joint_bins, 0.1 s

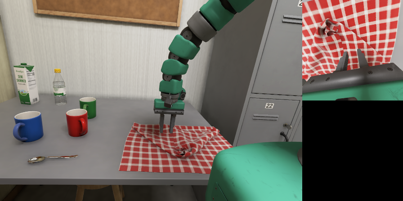R joints -43 14 31 25 -67 15 53, 475 180 62, -7 0 -100, 1 100 0, 28. Torso joints 347. Camera -80 302 362, 95 -9 -31, -7 -99 8

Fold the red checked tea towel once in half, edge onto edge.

124 130 120 124 156 129 113 59 118
